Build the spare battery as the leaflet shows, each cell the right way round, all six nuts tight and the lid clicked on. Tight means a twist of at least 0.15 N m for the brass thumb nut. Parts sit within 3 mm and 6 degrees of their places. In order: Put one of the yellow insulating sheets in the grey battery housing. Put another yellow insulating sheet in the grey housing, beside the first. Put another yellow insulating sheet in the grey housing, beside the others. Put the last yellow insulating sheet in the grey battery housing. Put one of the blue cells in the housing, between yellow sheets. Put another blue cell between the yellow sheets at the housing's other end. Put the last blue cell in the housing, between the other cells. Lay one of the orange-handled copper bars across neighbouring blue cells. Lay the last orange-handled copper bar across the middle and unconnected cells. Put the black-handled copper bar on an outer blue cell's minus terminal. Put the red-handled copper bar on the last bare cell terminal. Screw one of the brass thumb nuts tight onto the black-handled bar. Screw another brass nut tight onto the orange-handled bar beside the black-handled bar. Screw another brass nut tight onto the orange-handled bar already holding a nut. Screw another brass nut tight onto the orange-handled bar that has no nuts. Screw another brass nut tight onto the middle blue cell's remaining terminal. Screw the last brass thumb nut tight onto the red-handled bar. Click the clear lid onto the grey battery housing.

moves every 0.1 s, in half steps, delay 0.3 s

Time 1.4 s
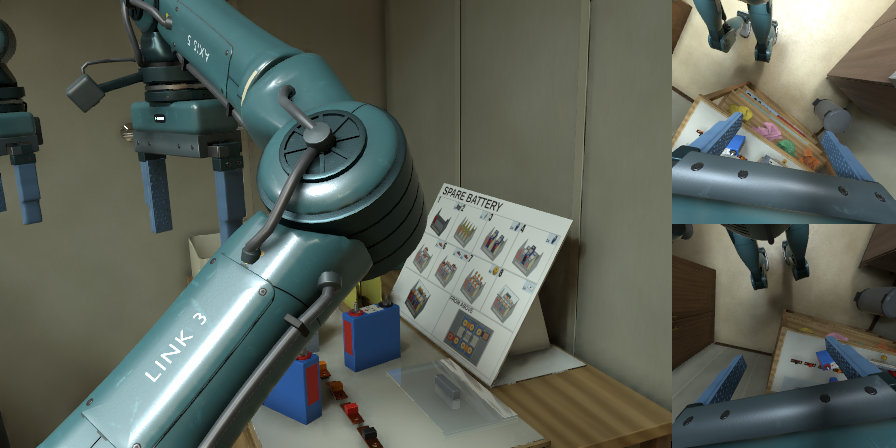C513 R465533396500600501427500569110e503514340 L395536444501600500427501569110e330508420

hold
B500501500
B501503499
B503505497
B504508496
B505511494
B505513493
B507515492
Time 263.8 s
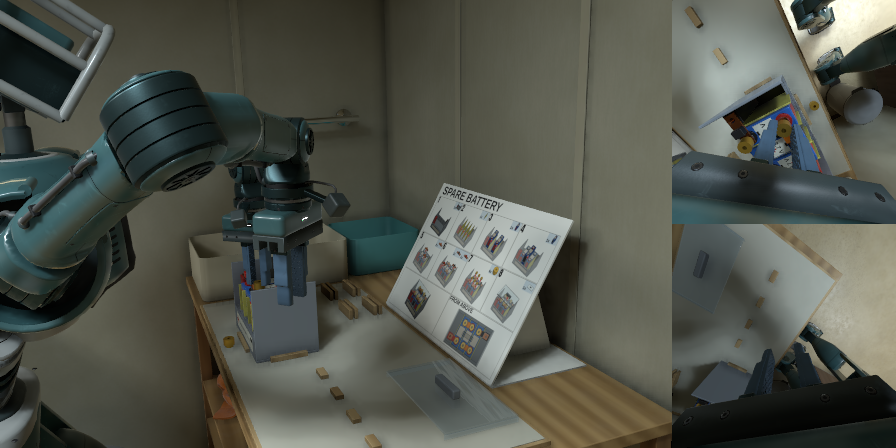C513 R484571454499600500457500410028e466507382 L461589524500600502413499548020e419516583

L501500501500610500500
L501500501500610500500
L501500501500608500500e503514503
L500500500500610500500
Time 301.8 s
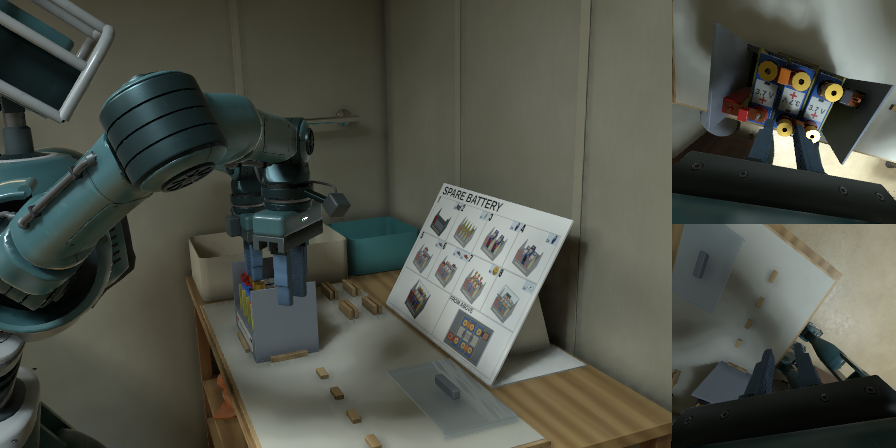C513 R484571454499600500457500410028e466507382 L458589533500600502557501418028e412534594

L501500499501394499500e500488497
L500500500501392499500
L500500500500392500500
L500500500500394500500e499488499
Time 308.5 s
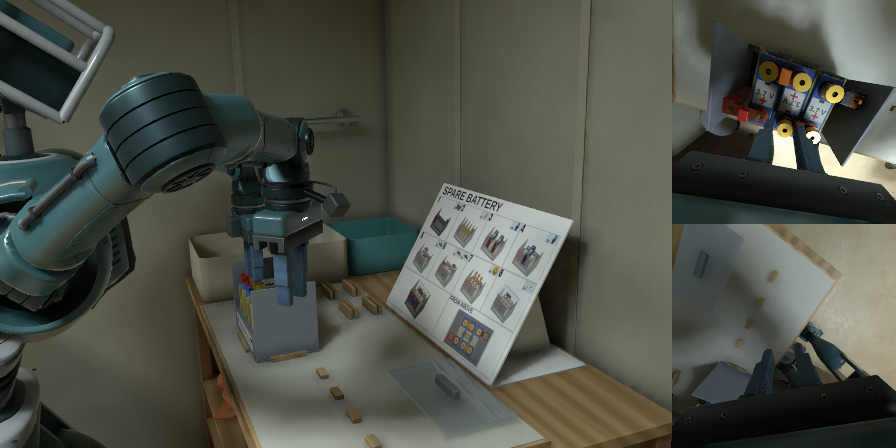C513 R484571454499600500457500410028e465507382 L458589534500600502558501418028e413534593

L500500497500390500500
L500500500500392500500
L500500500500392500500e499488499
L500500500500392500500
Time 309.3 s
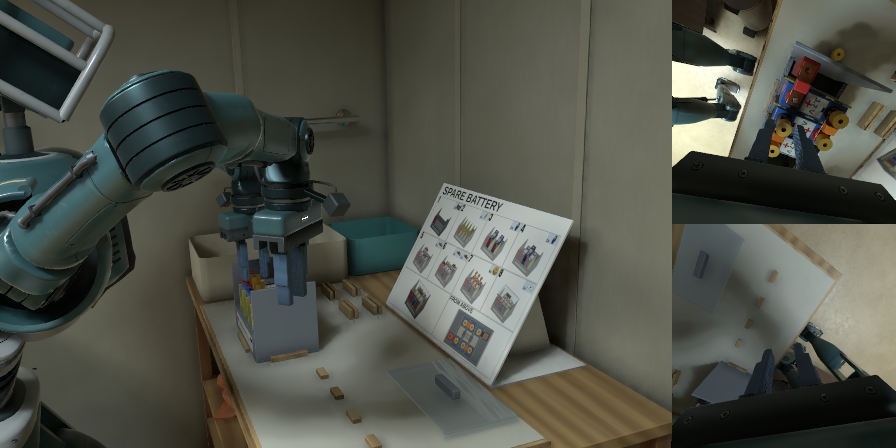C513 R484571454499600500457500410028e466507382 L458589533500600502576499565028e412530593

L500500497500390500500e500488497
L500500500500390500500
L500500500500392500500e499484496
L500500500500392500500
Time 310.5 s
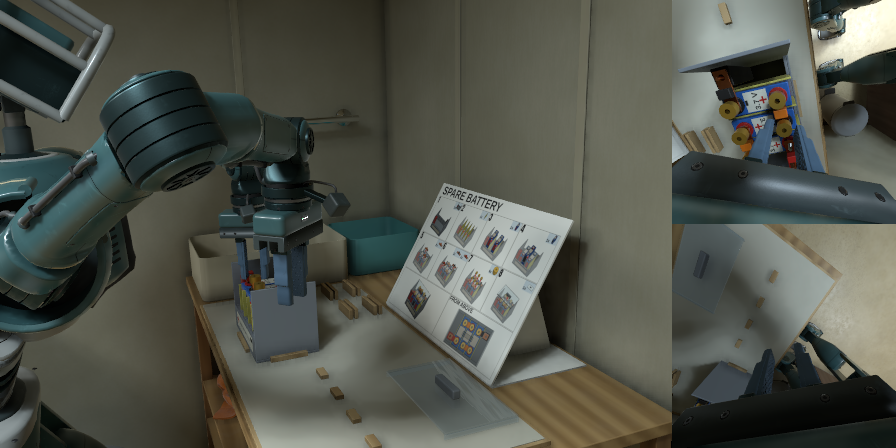C513 R484571454499600500457500410028e466507382 L458589533500600502400501493028e412522591

L500500500500500500472
hold
hold
hold
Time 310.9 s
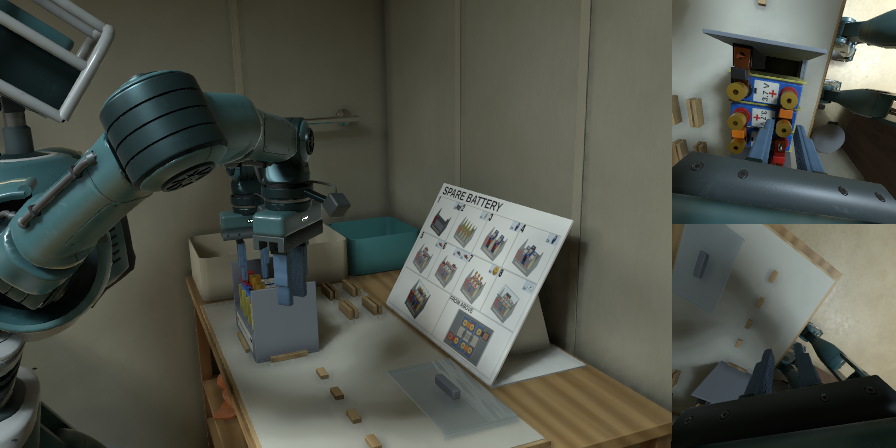C513 R484571454499600500457500410028e466507382 L458589533500600502403501476028e412522591

hold
hold
L500500500500546500500e500500500
L500500500500592500500
L500500500500608500500
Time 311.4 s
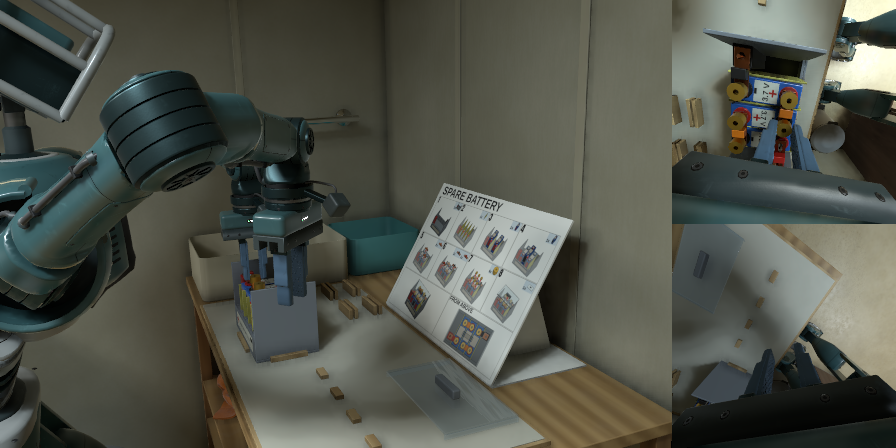C513 R484571454499600500457500410028e466507382 L458589533500600502403501476020e412522591

L501500501500610500500e501514504
L501500501500608500500
L501500501500608500500e500508503
L501500501500610500500
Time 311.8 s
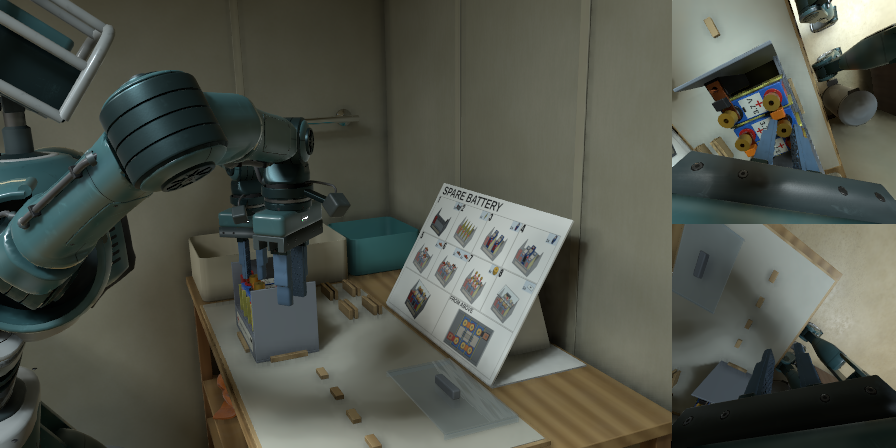C513 R484571454499600500457500410028e466507382 L458589533500600502413499550020e412525592

L503500500500610500500
L503500500500608500500e501510501
L503500500500608500500
L503500500500610500500
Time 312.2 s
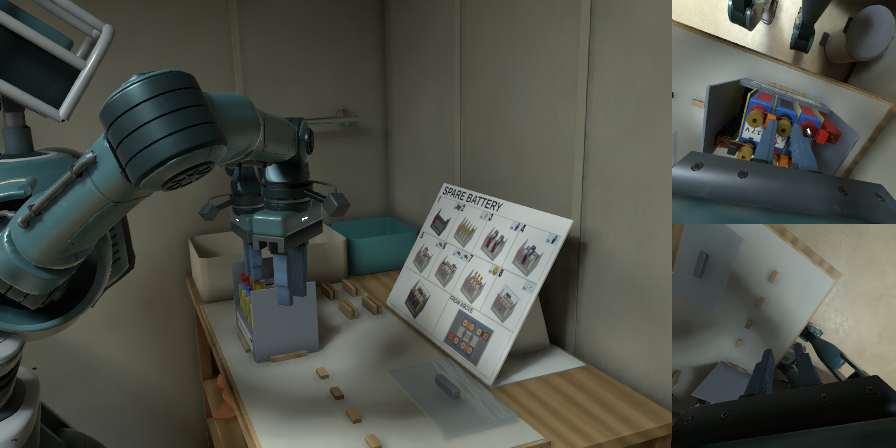C513 R484571454499600500457500410028e466507382 L458589533500600502479498598020e412527592

L503500500497610500500e500510503
L503500500497610500500
L501500499500610500500e501506501
L501500499500608500500
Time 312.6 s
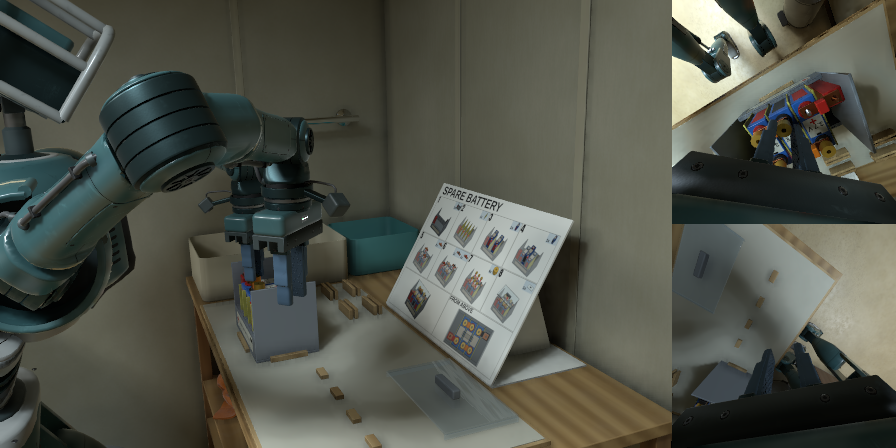C513 R484571454499600500457500410028e465507382 L458589534500600502558498581020e412530593

L501500499499608499500
L501500499499610499500e499504501
L500500500500610500500
L500500500500610500500
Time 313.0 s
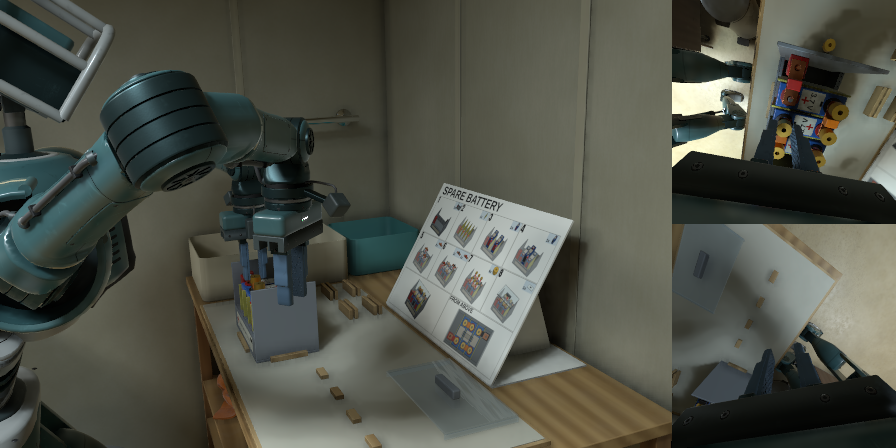C513 R484571454499600500457500410028e466507382 L458589533500600502598500522020e413531593

L501500501500608500500
L500500503500608500500e501504499
L500500503500610500500
L500500503500610500500
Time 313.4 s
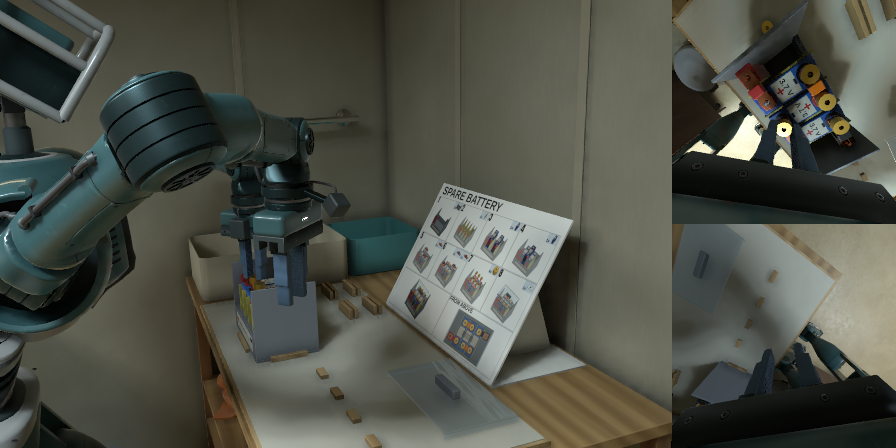C513 R484571454499600500457500410028e466507382 L458589533500600502581501442019e413533593

L500500503500608500500e501504499
L500500503500608500500
L500500503500602500515
L500500503500564500509
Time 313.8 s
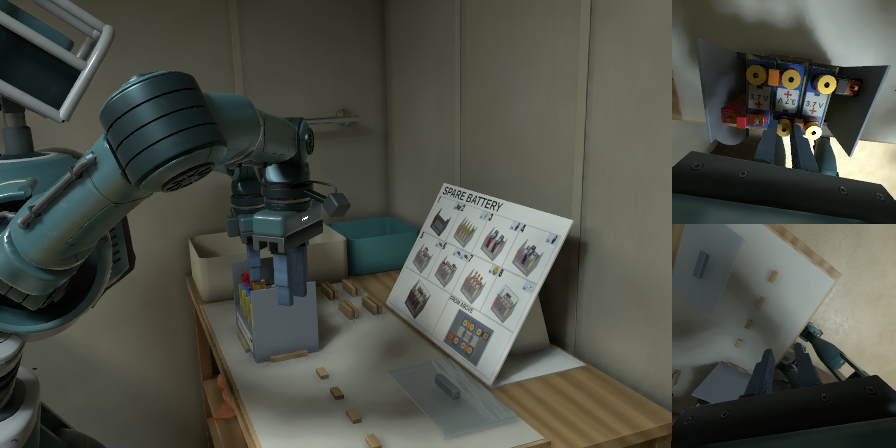C513 R484571454499600500457500410028e465507382 L458589533500600502501502400019e413535594

hold
hold
hold
hold
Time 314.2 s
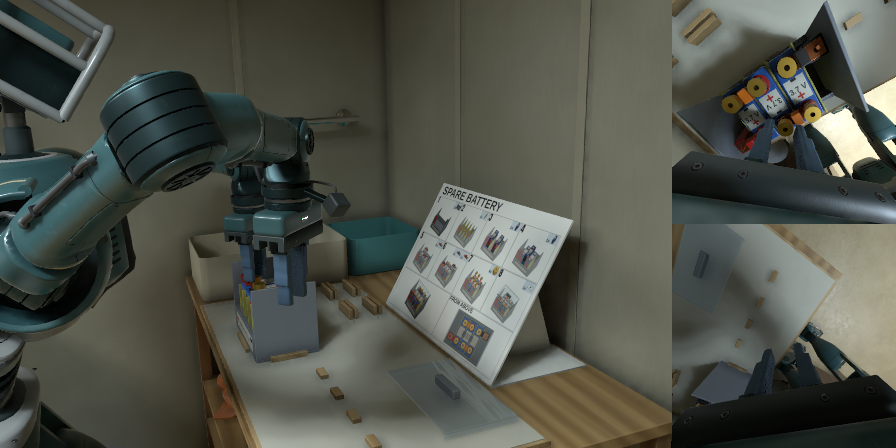C513 R484571454499600500457500410028e466507382 L458589534501600502454502411028e413536594

L499500499500454500500
L499500499500408500500e501486496
L501498499500392500500
L501498499500392500500
L500500500500392500500
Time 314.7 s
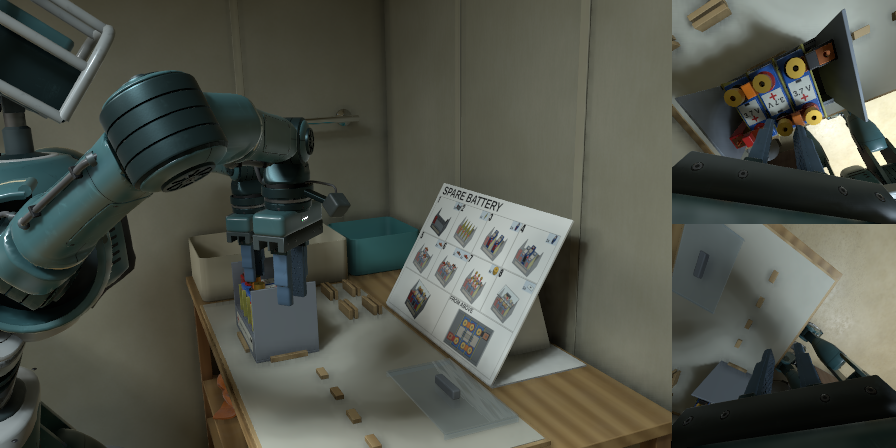C513 R484571454499600500457500410028e466507382 L458589534500600502477502403028e413536594

L500500500500392500500e499488499
L500500500500392500500
L500500500500392500500
L500500500500390500500
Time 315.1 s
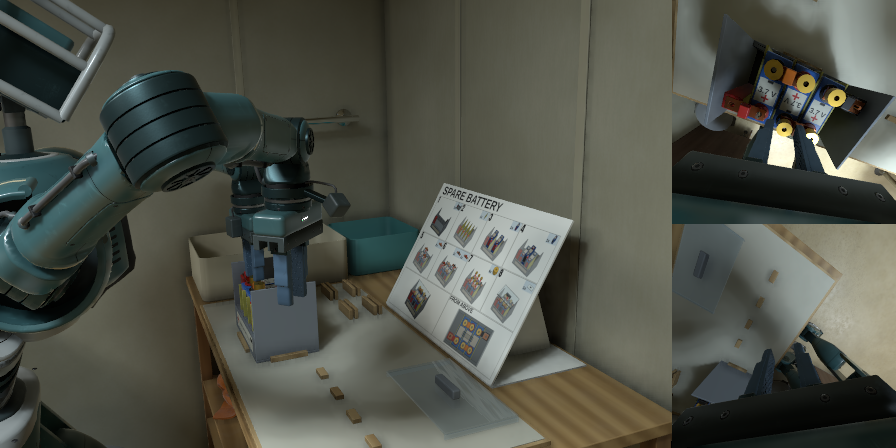C513 R484571454499600500457500410028e466507382 L458589533500600502565501424028e412533593

L500500500501390501500e501486496
L500500500501392501500
L501500499501392499500
L500500500500390500500
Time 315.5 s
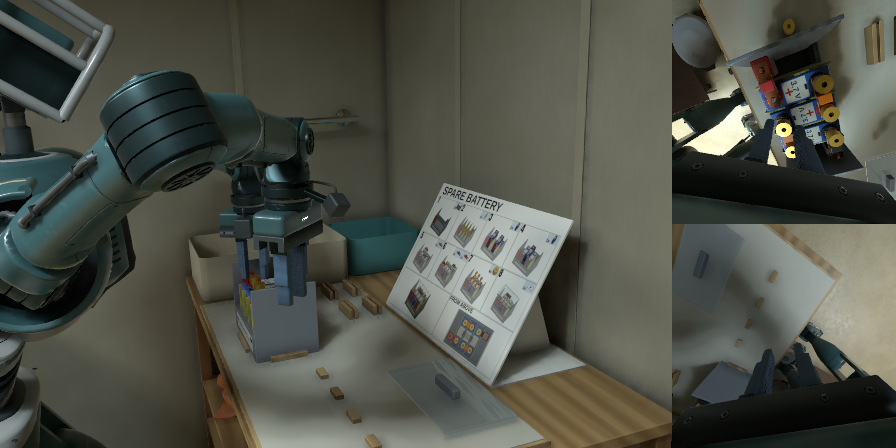C513 R484571454499600500457500410028e466507382 L458589534500600502600500497028e412532593

L500500500500390500500e499488499
L500500500500390500500
L499500499500392500500
L500500500500392500500e499490499
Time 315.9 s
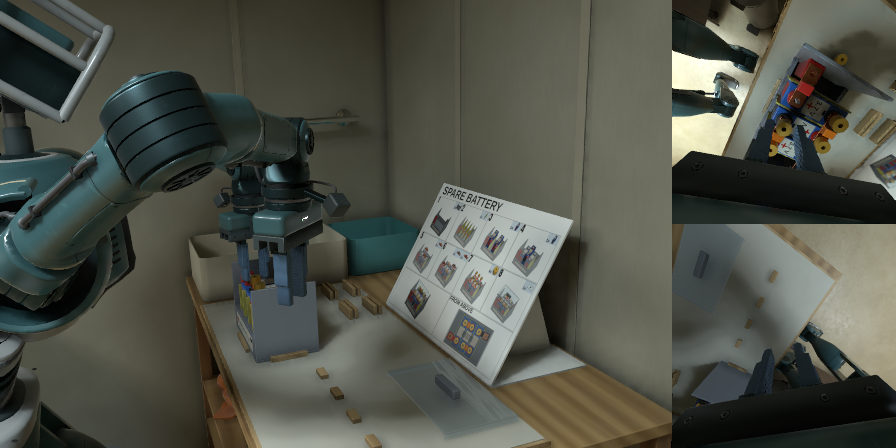C513 R484571454499600500457500410028e466507382 L458589534500600502570498572028e412530593

L500500500500392500500
L501500499500392500500
L500500500500390500500e499486496
L500500500500392500500
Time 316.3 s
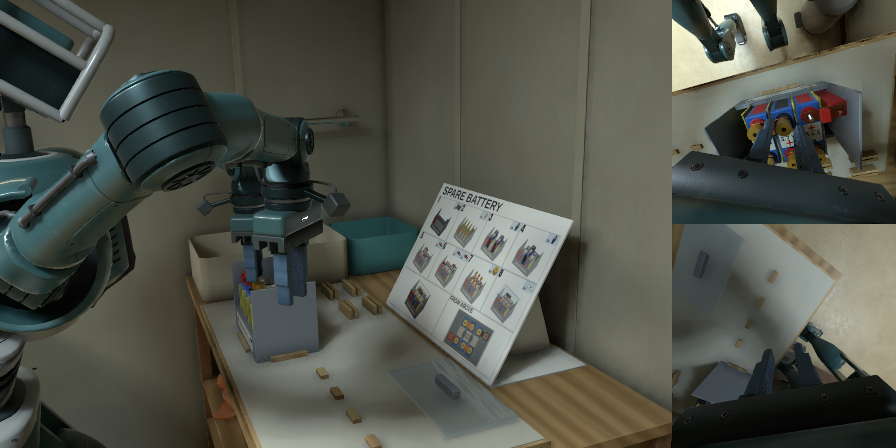C513 R484571454499600500457500410028e466507382 L458589533501600502494498600028e412528593

L499498499500392500500
L500500500500390500500e499484496
L500500500500390500500
L501500499500392500500
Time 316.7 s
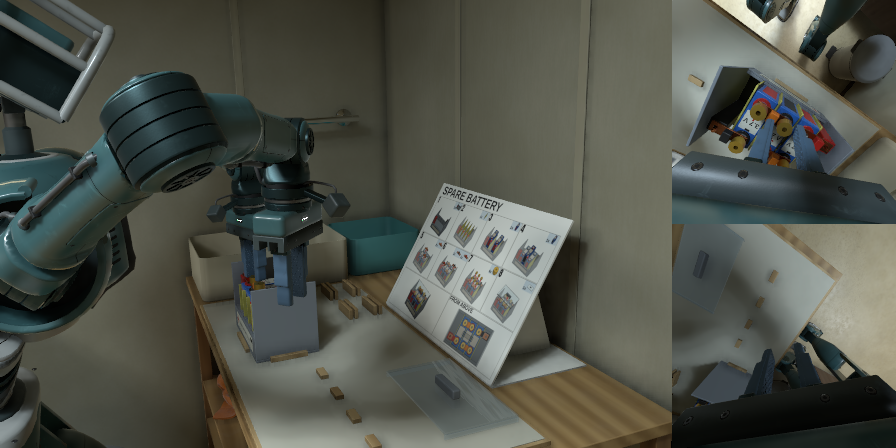C513 R484571454499600500457500410028e465507382 L458589533500600502422499563028e412525592

L500500500500400500500
L500500500500438500500
L500500500500478500500
hold
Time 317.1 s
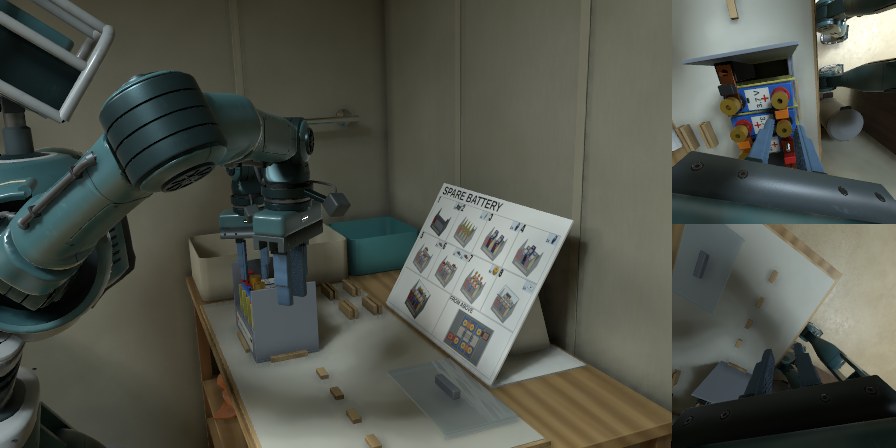C513 R484571454499600500457500410028e466507382 L458589533500600502401501487028e412523591

L500500500500500500472
hold
hold
hold
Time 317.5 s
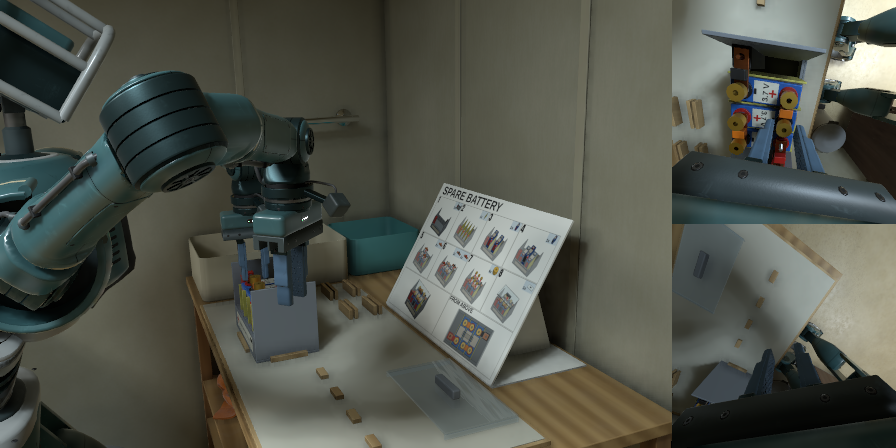C513 R484571454499600500457500410028e466507382 L458589533500600502403501477027e411522591

hold
hold
L500502500500548500500e500500500
L500502500500594500500
L500502500500608500500
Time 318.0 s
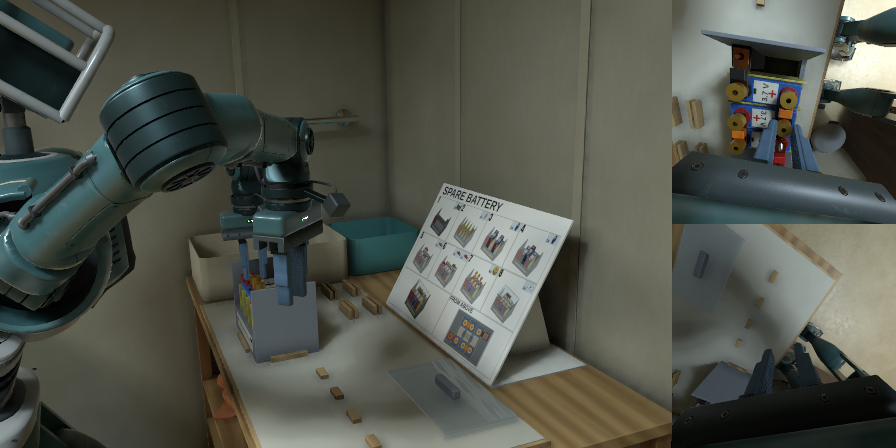C513 R484571454499600500457500410028e466507382 L458589533500600502403501477020e411522591

L501502501500608500500e501512504
L501502501500608500500
L501502501500608500500
L501502501500610500500e500510503
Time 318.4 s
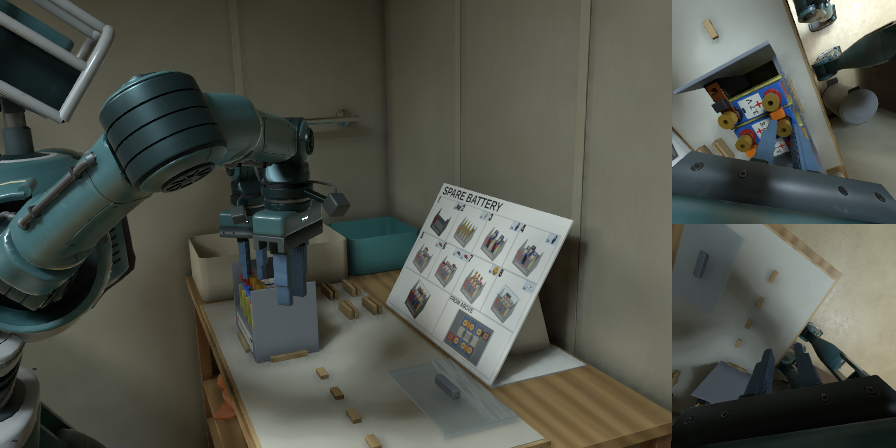C513 R484571454499600500457500410028e466507382 L458589533500600502414499551020e412525592

L503502500500610500500
L503502500500608500500
L503502500497608500500e500510503
L503502500497610500500
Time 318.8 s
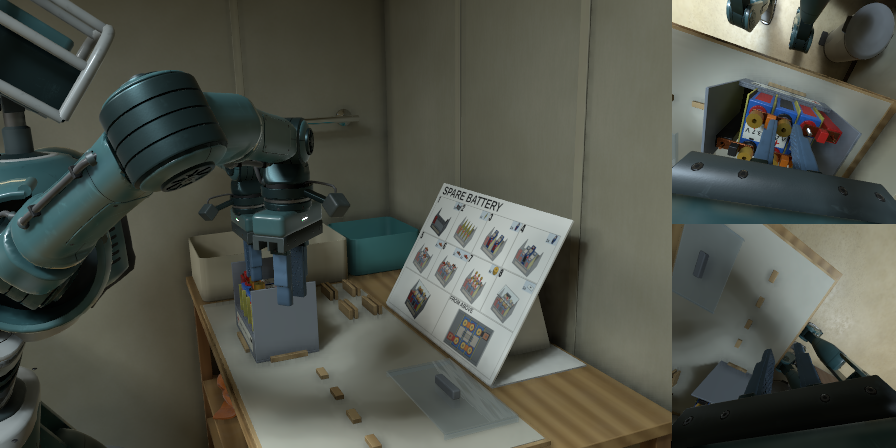C513 R484571454499600500457500410028e466507382 L458589533500600502480498598020e412527592

L503502500500610500500
L503502500500608500500
L501502499499610499500e500506500
L501502499497610500500
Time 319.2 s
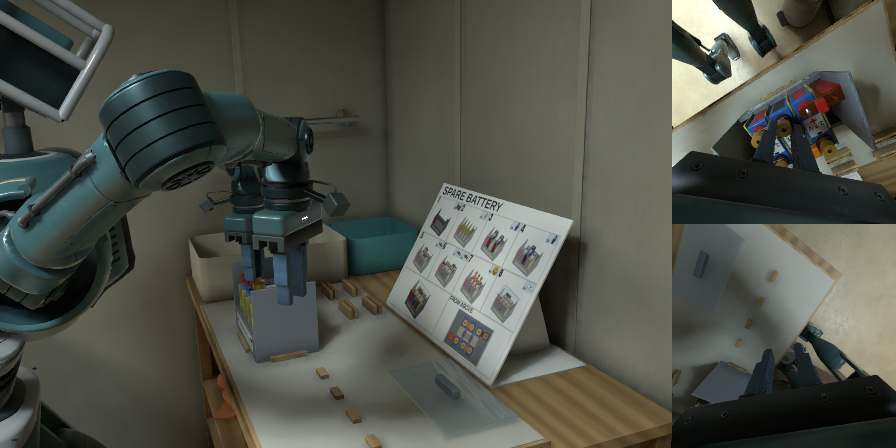C513 R484571454499600500457500410028e466507382 L458589534500600502560498580020e412530593

L501502499499610501500
L500502500500608500500
L500502500500608500500e500508503
L500502500499610501500
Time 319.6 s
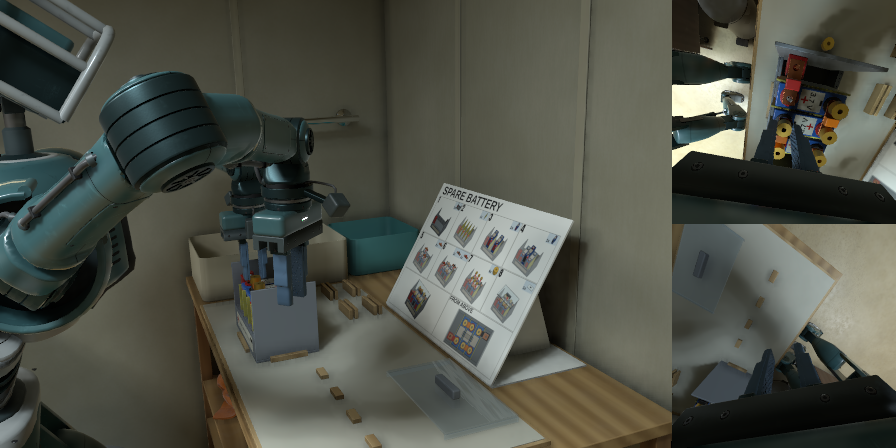C513 R484571454499600500457500410028e465507382 L458589534500600502600500510020e412532593

L500502500499610501500e500502500
L500502500500610500500
L499502501500608500500
L499502501500610500500
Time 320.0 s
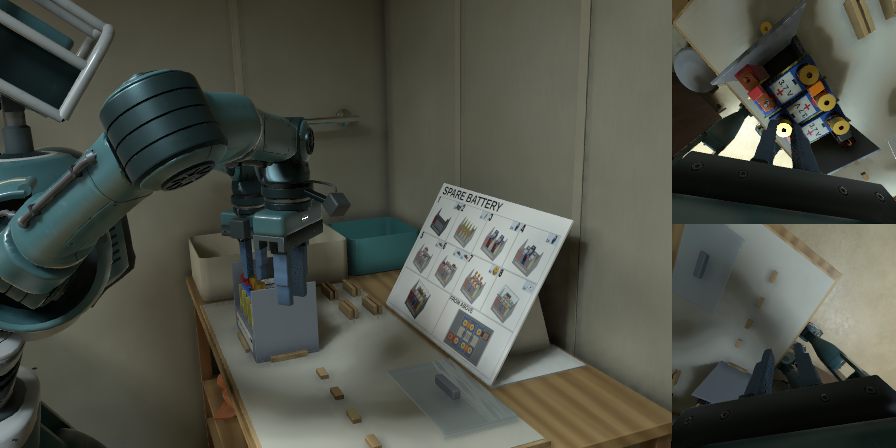C513 R484571454499600500457500410028e466507382 L458589534500600502574501433020e413533593

L499502501500610500500e501504499
L499502501499610501500
L499502501500602503515
L497502503500562500508
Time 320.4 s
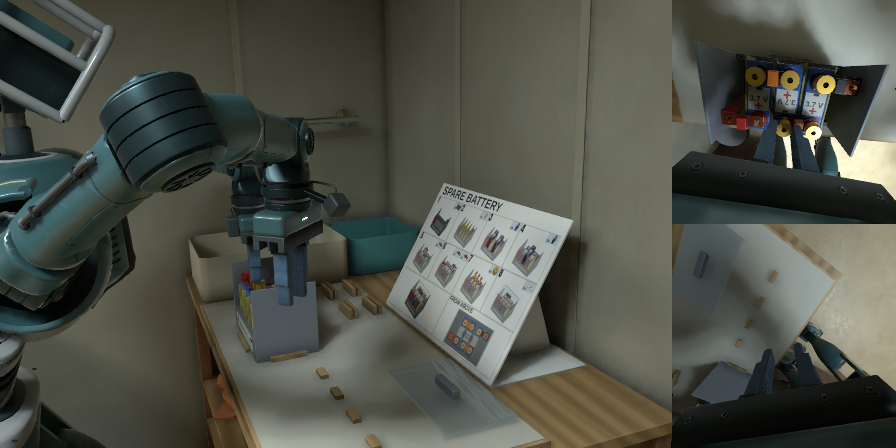C513 R484571454499600500457500410028e465507382 L458589533501600502499502400020e413535594

L497502503500520500500
L500500500
hold
L500500500500500500500
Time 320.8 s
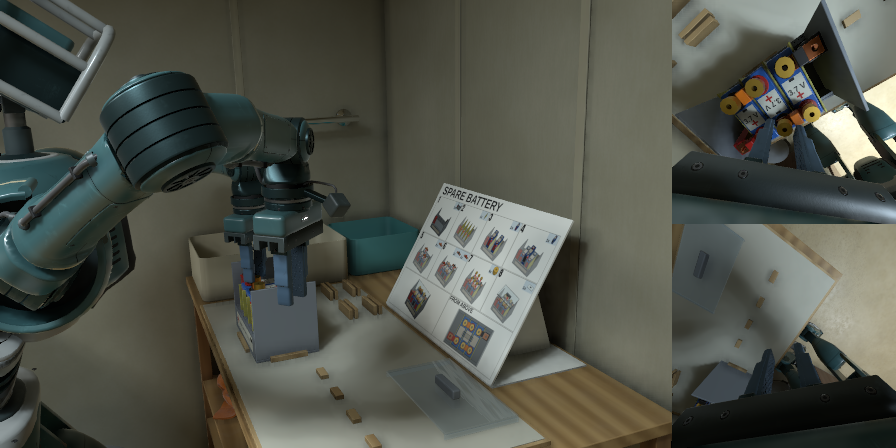C513 R484571454499600500457500410028e465507382 L458590534500600502452502412028e413537594

hold
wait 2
L500498500500454500500
L500498500500408500500e500486497
L500498500500392500500
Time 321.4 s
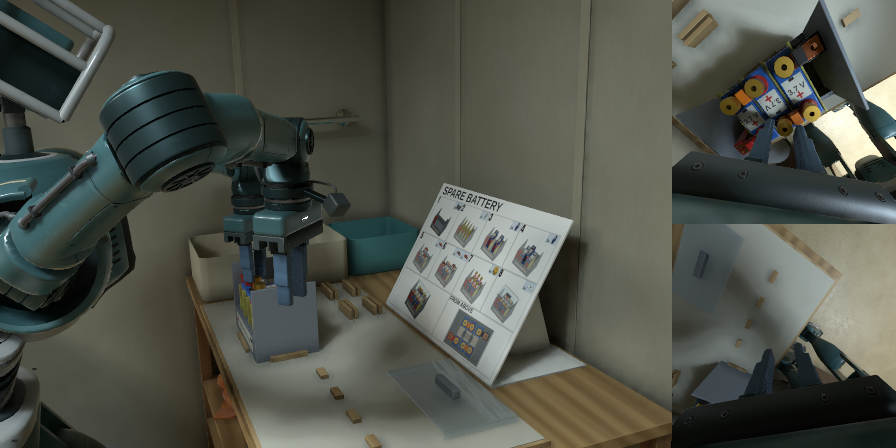C513 R484571454499600500457500410028e466507382 L458590534500600502452502412028e413537594

L501498499501392499500
L500498500501390499500
L500500500500392500500e499488499
L500500500500392500500
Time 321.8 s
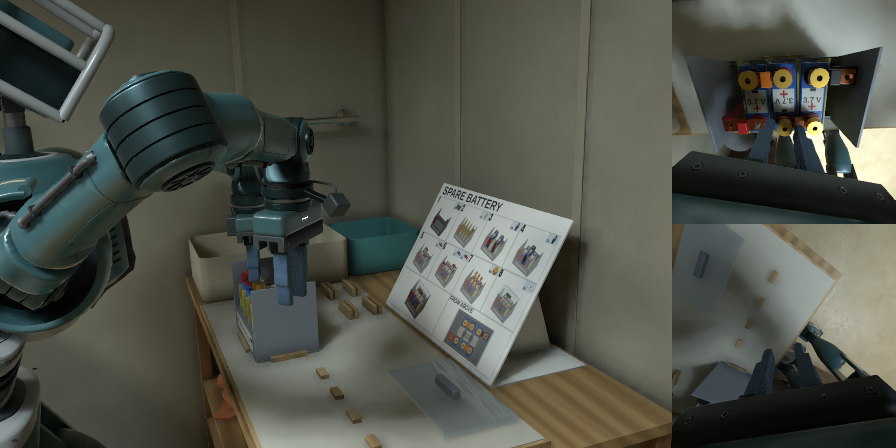C513 R484571454499600500457500410028e466507382 L458589534500600502516502401028e412535594

L500500500500390500500
L499500499500390500500
L500500500500392500500e500488497
L501500499500392500500
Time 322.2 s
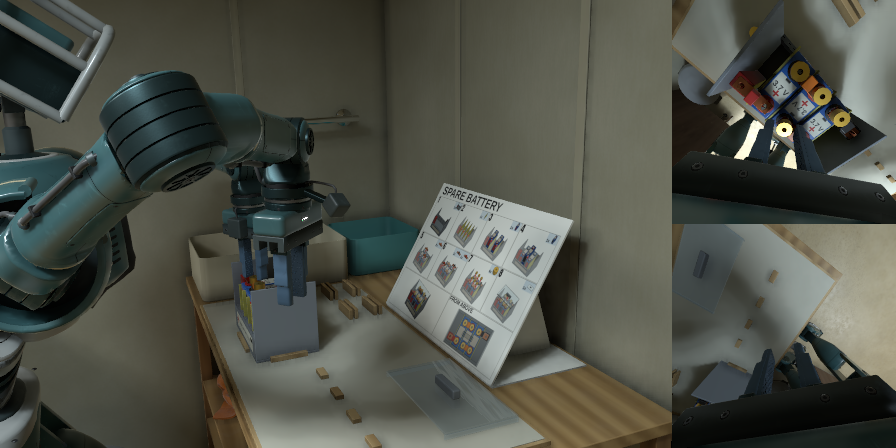C513 R484571454499600500457500410028e466507382 L458589534501600502589500455028e412533593

L501500499500392500500
L500500500500392500500e500490497
L500500500500392500500
L500500500500390500500
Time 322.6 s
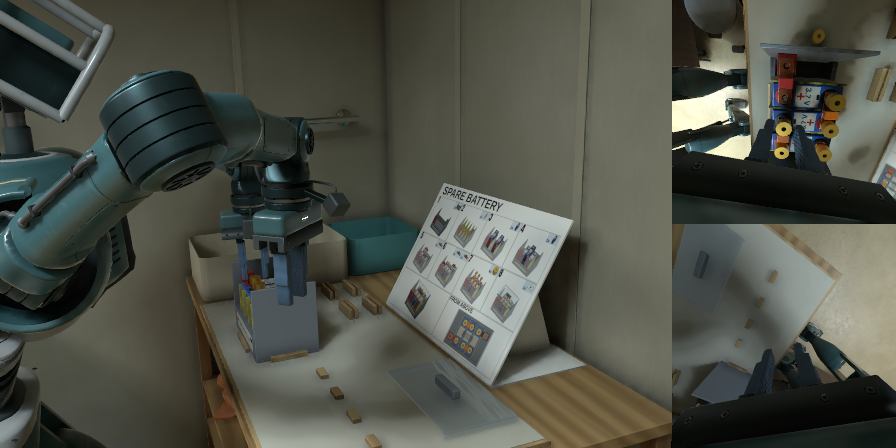C513 R484571454499600500457500410028e466507382 L458589533501600502594499535028e412531593

L500500500500390500500e500490497
L500500500500392500500
L499500499500392500500e499484496
L500500500500390500500
